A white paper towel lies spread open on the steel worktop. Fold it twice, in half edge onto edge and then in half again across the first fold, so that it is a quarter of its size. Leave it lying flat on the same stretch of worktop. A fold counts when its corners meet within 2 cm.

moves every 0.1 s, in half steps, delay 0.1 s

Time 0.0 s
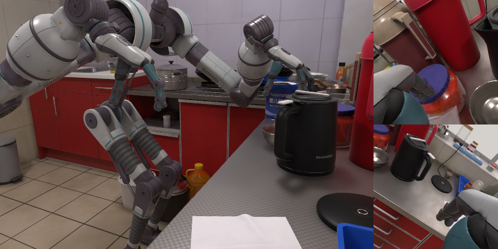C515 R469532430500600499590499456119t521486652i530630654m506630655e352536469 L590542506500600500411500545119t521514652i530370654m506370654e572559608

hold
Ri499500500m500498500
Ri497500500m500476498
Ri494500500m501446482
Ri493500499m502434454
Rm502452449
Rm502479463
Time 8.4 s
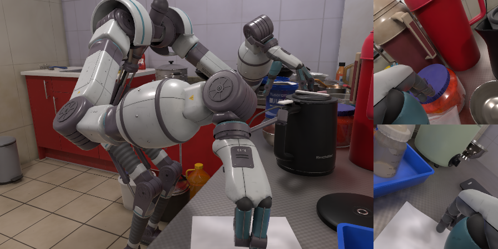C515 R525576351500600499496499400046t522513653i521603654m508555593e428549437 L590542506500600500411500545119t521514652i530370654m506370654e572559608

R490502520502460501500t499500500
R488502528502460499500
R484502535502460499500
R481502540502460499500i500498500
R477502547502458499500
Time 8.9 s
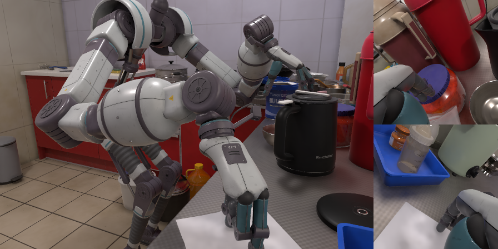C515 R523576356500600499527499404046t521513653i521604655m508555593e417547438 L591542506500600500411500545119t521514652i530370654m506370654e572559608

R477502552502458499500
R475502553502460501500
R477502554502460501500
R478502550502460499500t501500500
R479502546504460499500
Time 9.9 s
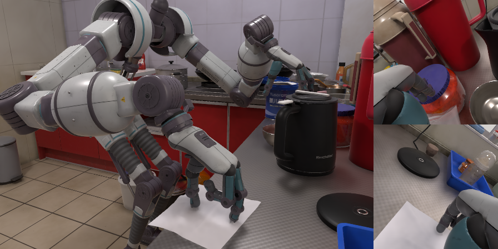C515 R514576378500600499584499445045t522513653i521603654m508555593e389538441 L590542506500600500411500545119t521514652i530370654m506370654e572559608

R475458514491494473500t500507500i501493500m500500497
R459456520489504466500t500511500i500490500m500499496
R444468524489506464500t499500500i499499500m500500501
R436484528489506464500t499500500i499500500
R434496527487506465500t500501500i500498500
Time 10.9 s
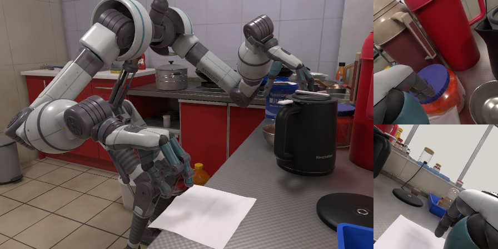C515 R492571390553582477569443455029t521523653i522592655m508554593e365570492 L590542506500600500411500545119t521514652i530370654m506370654e572559608

R481538509487506463500t500501500i500498500m500500501e511550586
R488536505487506463500t500504500i500497500m500500501e541564586
R498532501487506463500i500497501e583584591
R506526500489506464500t500504500e622596592
R513518497489506464500t500504500i501495500e647592584
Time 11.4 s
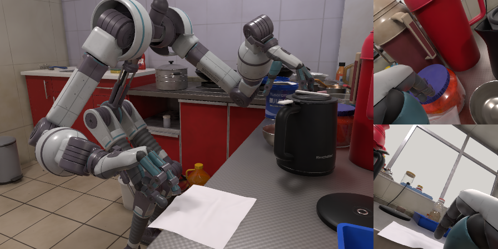C515 R490578391574558465545420460021t522528653i522586655m508554593e380588515 L590542506500600500411500545119t521514652i530370654m506370654e572559608

R519508493487506465500t500504500e654576565
R521502491486506467500t500504500e643556546
R516500494492504477500t500501500i500497500
Rt500504499i500494499m500500497
Rt500501500i500501500m500501500
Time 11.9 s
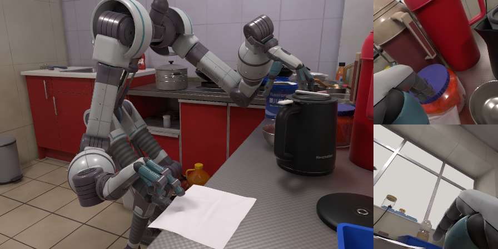C515 R494578389584534457521408467014t522533653i523581655m508554593e408600525 L591542506500600500411500545119t521514652i530370654m506370654e572559608

R500498500m500500501
hold
hold
R497500503500508500500t500503500i500496500
R494500507500514500500t500505500i500495500
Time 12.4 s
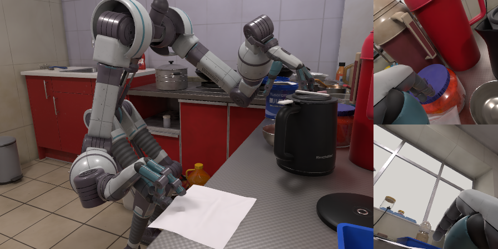C515 R494578389584534457521408467014t522534653i523583655m509554593e408600526 L591542506500600500411500545119t521514652i530370654m506370654e572559608

R496500507500512500500i500495500
R498498501501504502500t499504500i500495500
R504480495508500515500t500504500i501495500
R507464491513500527500i501495500e361450431
R508456494515500529500t500504500i501495500e357436415
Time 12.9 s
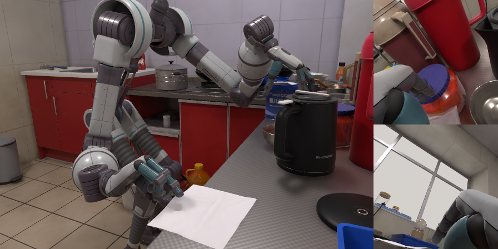C515 R493576389578541454525411462003t522540653i524574655m509554593e395596522 L591542506500600500411500545119t521514652i530370654m506370654e572559608

R511460497514500525500t499504500i500495500e397440424
R516464496514500525500i500495500e443456435
R519464493515500527500t500504500i501495500e497482445
R517464490518500532500t501504500i501495500e529500446
R518464488520500534500t501504500i501495499e541500435
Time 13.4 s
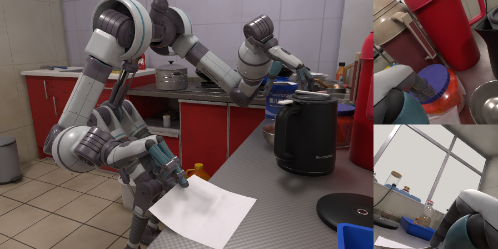C515 R496568388568562460542423452000t521545653i525568655m509554593e382587508 L591542506500600500411500545119t521514652i530370654m506370654e572559608

R518466486520500534500t500504500i500495499
R518468486520500534500t500506500
R520472487519500536500t500502499i500498499
R522472487519500536500t500506498i501493498m500500498
R525474486520500534500t501510496i502488496m500499496
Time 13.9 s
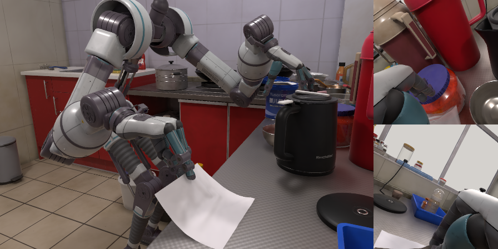C515 R500561385542587475563452440000t521547654i525567656m509554593e390580482 L590542506500600500411500545119t521514652i530370654m506370654e572559608

R525476486521500535500t501512497i502487496
R529480485521500535500m500500496
R529482485520500534500m500500496
R529484485520498534500i502488496m500500496
R530484483520498534500t501513496m500500496e543416406
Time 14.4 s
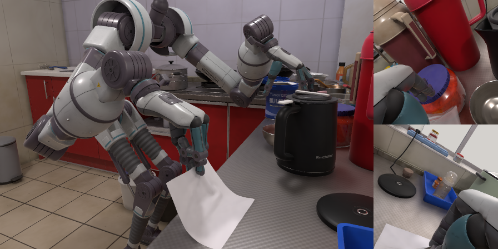C515 R506556382514599492573484433000t521547654i525566655m509554587e395561455 L590542506500600500411500545119t521514652i530370654m506370654e572559608

R531486484520500534500i502487496m500500496
R531490484520500534500m500500496
R531492484518500534500m500500496
R529496485518498532500m500501497e562428442
R528500487517498530500e558426449
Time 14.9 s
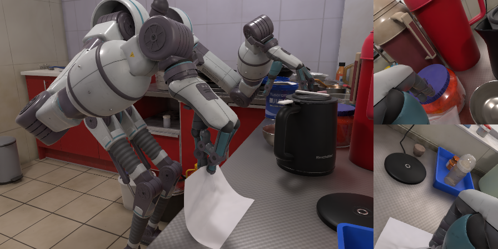C515 R512554379483598510572519433000t521548654i525565655m509554580e410540435 L590542506500600500411500545119t521514652i530370654m506370654e572559608

R527504485517500528500m500502499e565442460
R525508484515500527500
R528512487517500530500m500501499
R529510485516500531500
R531514486518498534500e605476489
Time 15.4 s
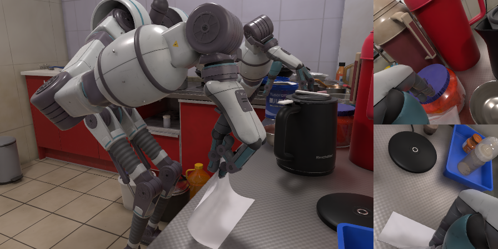C515 R517555375459587526563548439000t521547654i525565655m509556579e431531427 L590542506500600500411500545119t521514652i530370654m506370654e572559608

R530520488518498534500e597460487
R528526487518498534500e592452490
R525532486518500534500e594454497
R522540489516500531500e596468506
R517550492513498528500e590480512
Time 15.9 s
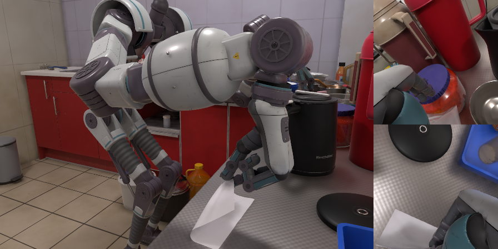C515 R522560372435565540545575451000t521548654i525565655m509556578e457520426 L590542506500600500411500545119t521514652i530370654m506370654e572559608

R510544494509498521500e565488512
R505524497
hold
hold
hold
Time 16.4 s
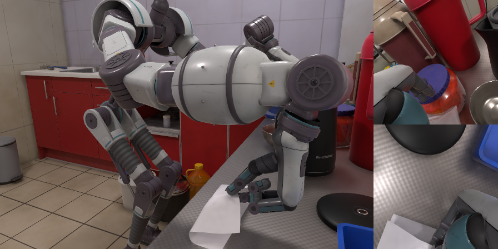C515 R524567371428554543535582455000t520548654i525565655m509556578e465519427 L591542506500600500411500545119t521514652i530370654m506370654e572559608

hold
hold
hold
hold
hold
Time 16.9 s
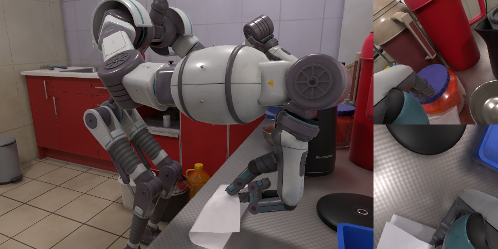C515 R524567371428555543536582455000t520548654i525565655m509556578e465519427 L590542506500600500411500545119t521514652i530370654m506370654e572559608

R493516502502498501500
R484532504502496501500
R482536503502494501500
R487526501500494500500
R493510502t502507498i501494498m500499503
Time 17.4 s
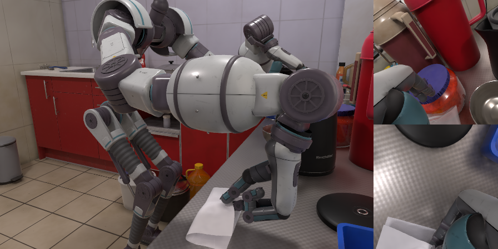C515 R521572372427554541537583457000t520548654i525565655m509556578e463521427 L590542506500600500411500545119t521514652i530370654m506370654e572559608

R495498503t501495499i499508500m500498509
R496492501t501488499i498517501m500499508
R498492501t501487500i498516499m500499510
R499492502m500500503
R502492501m500500503
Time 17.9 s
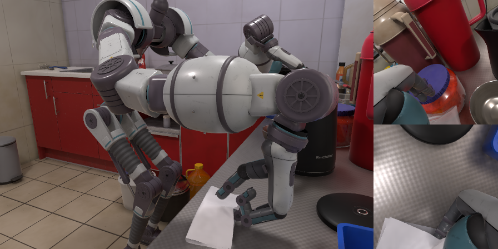C515 R520571372426554540537582457011t521536653i523581655m509554590e460522427 L590542506500600500411500545119t521514652i530370654m506370654e572559608

R510494494t500499500i500501500m500501503
R520494489
R531492486
R534484482498500499500
R527468487491498487500
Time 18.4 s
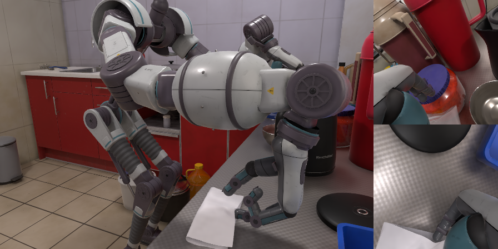C515 R525569370427554541537582457013t521535653i523582655m509555593e469519428 L590542506500600500411500545119t521514652i530370654m506370654e572559608

R512450493485498473500t500498500i500502500
R494434500483500464500t500497500
R484434506484500467500 L496498501
R486456506489502478500i499501500
hold
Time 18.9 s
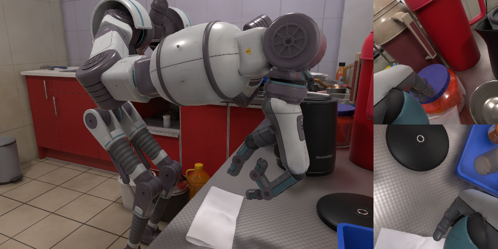C515 R526557369441574531555566448016t521532653i523583655m509555593e453519424 L590542506500600500410500545119t521514652i530370654m506370654e572559608

L504502499
R502502499502500501500
hold
R499498502 L498498501
R499500502501498498500
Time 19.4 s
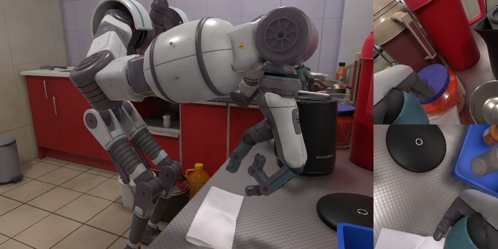C515 R526556369442575531555565447017t521532653i523584655m509555593e450519424 L590542506500600500411500545119t521514652i530370654m506370654e572559608

R501504504502494499500
R502506509505490497500
R503510513508484494500
R502512517511478491500 L500500500
R500516521511472489500e488524507
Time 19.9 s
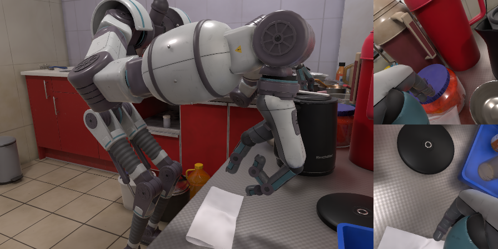C515 R526558371442576529562564455017t521532653i523584655m509555593e448520424 L590542506500600500411500545119t521514652i530370654m506370654e572559608

R499518525512466487500e487532509
R499520527515462483500e485536510
R497520526515458481500e480536511
R495518526514456479500e478538513
R491518525513454477500e473538513
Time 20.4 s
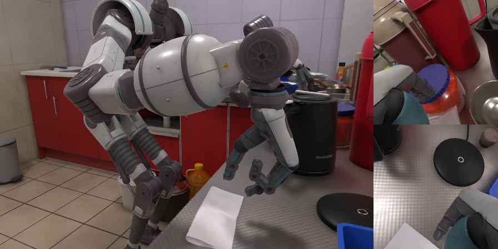C515 R527563377445582518581557487017t521532653i523584655m509555593e444527426 L590542506500600500411500545119t521514652i530370654m506370654e572559608

R487518523512452472500e471540515
R485516523510450470500e468542518
R484514520509450469500e466542520
R481514517505450468500e464540519
R478510513501452465500e461540520
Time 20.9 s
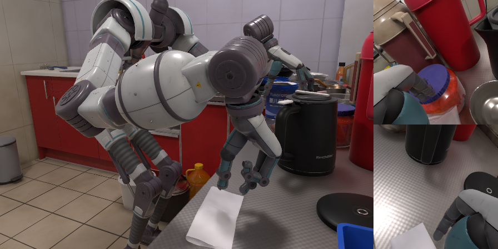C515 R524567382463593503589534529017t521532653i523584655m509555593e436537431 L590542506500600500411500545119t521514652i530370654m506370654e572559608

R476506510499454465500e459538522
R473502509497456466500e459534522
R473500507493460465500e459530520
R472496503491462466500e457528521
R470496502490466468500e459526520
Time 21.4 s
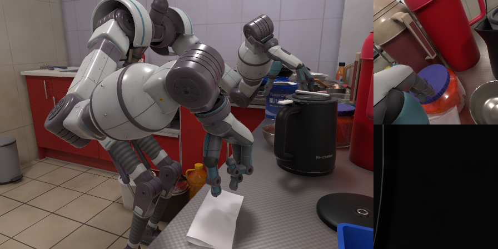C515 R519568384499599488576508565017t521532653i523584655m509555593e423548438 L590542506500600500411500545119t521514652i530370654m506370654e572559608

R471492500490468470500e462522518
R471490498489472472500
R474488497488476476500
R476488497489480478500
R480488499488484482500
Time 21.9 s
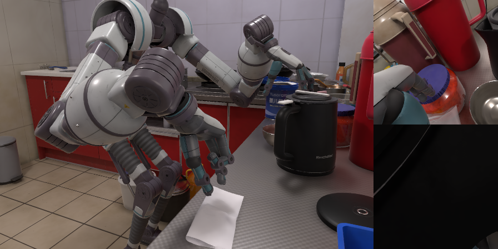C515 R513565384527594480559500581017t521532653i523584655m509555593e413553442 L590542506500600500411500545119t521514652i530370654m506370654e572559608

R482490497492488485500
R486492498492490490500
R492496500496494493500
hold
R500500500
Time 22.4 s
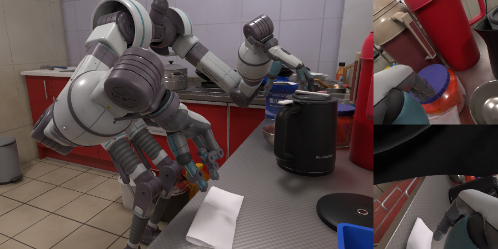C515 R511563384537590477553500585017t521532653i523584655m509555593e410555444 L590542506500600500411500545119t521514652i530370654m506370654e572559608

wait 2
Lt504498501i500498499
Lt538475503i501488495m500491499
Lt568438489i504470484m500478495
Lt568405464i506462475m500459486
Lt526393444i506466472m501453475
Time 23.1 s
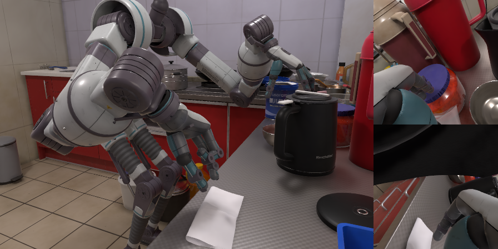C515 R511563384537590477553500585017t521532653i523584655m509555593e410555444 L590542506500600500411500545111t561490654i531357648m506360653e572559608

Lt483416450i504481482m501466478
Lt471453472
Lt487487493i500501500m500498498
Lt497506506i493526522m499525517
Lt493524515i488566536m499578525
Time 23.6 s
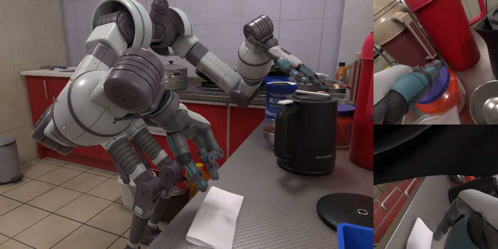C515 R511563384537590477553500585017t521532653i523584655m509555593e410555444 L590542506500600500411500545035t578376594i537327625m506314630e572559608

Lt479540514i490594526m501619489
Lt465551503i496583509m503601447
Lt463547492i500547498m499552444
Lt477528493m500512473
Lt488513496i500504499m501502491
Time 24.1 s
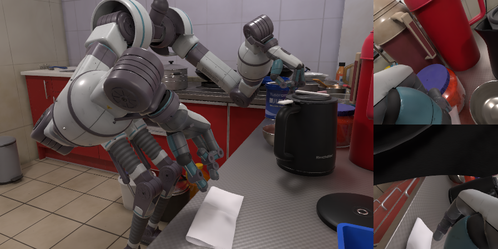C515 R511563384537590477553500585017t521532653i523584655m509555593e410555444 L590542506500600500411500545000t540437607i525432656m508445598e572559608

Lt495503496i500503499
R501512498500498500500 Lt497503497i500503499
R501540498500496500500 Li500502499
R501558498 Lt498501498i501506499
R500556500
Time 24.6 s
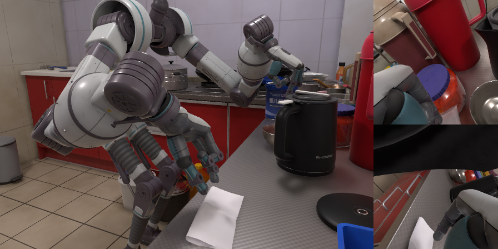C515 R511568383537590478551500586017t521532653i523584655m509555593e410557446 L590542506500600500411500545000t531445601i525436655m508446593e572559608

R500540500
R499530502 Li500501500
R499518502500506500500
R502508501504520501500
R506502502510532503500
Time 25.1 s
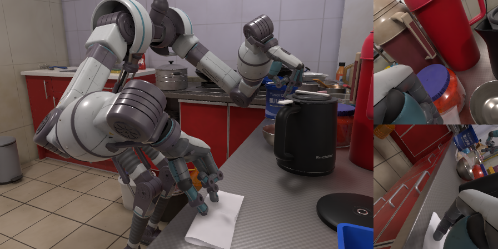C515 R511576383537590477554499584017t521532653i523584655m509555593e409560449 L590542506500600500411500545000t529445600i526440654m508446593e572559608

R506502502512536501500
R506502502510538501500
R508502500510538501500
R510502503512538501500t503500500
R510502501512536501500t504500500
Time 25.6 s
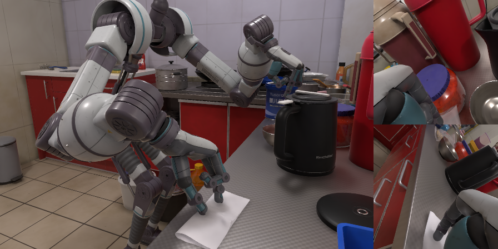C515 R512576383528593475578493562017t519531653i523584655m509555593e408565453 L590542506500600500411500545000t529445600i526439654m508446593e572559608

R512504503512536501500
R514504502512538501500t505501500
R515504504512538501500 L491500495498502501500e503498505
R516506502510538501500 L472498488491504502500e507494512
R518506503510538501500t505502500 L453496481487506503500e505498514
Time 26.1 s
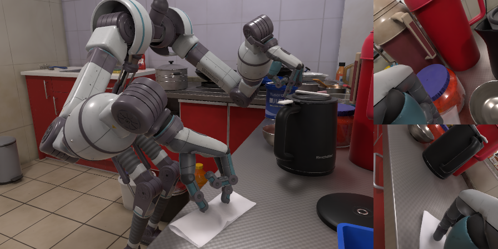C515 R515576384518596478594490533018t520531653i523584655m509555593e409568457 L589542505500600498411500545000t529445600i526439654m508446593e573559609

R518506503512538501500 L446496479485508502500e508494517
R518506503512536501500t505502501 L440498475483508502500e506496514
R518506501510536501500 L441498473482508503500e497506503
R518506503510538501500 L438498470484508504500e493510496
R516508502510538501500 L434496467484508504500e501498496
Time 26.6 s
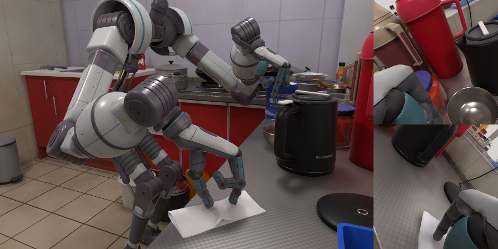C515 R518576384510598482599490503017t522532654i523584655m509555593e412571459 L576541500498599486414505550000t529445600i526439654m508446593e574559611

R515506500510538501500 L432498462484508504500e498498491
R515506500510538501500t503500500 L428498459482508503500e501496488
R514506502510538501500 L424500452482508503500e505490483
R510506501510538501500t501500499 L424500446483508502500e519470483
R510506501510536501500 L423504439484508504500e527454476
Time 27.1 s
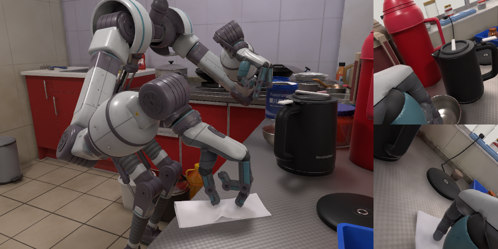C515 R521576385504599489595493469016t523533654i523584655m509555593e418575461 L557540490494596472417511555000t529445600i526439654m508446593e574557607

R508504500510536501500t500499500 L426508432484508504500e512470466
R506502500510538503500 L428512424484508504500e484500452
R506502500510538503500t499499500 L428514414482510503500e464520442
R502496499507530498500t499499500 L438516416484508504500e463524446
R496486499500516492500 L453516431487506503500e468520458
